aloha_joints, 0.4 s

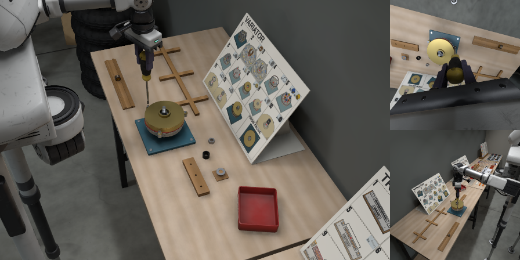R joints -107 110 75 117 65 93 -39, 533 273 1096, 0 0 -100, -43 90 0, 31. Torso joints 669. Base. Camera 248 -831 1982, 26 64 -72, 93 -36 3
[-1.860, 1.926, 1.308, 2.045, 1.133, 1.627, -0.687, 0.28, 0.669, 0.000, 0.000, 0.000]

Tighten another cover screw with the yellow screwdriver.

[-1.855, 1.925, 1.313, 2.048, 1.138, 1.621, -1.650, 0.00, 0.669, 0.000, 0.000, 0.000]
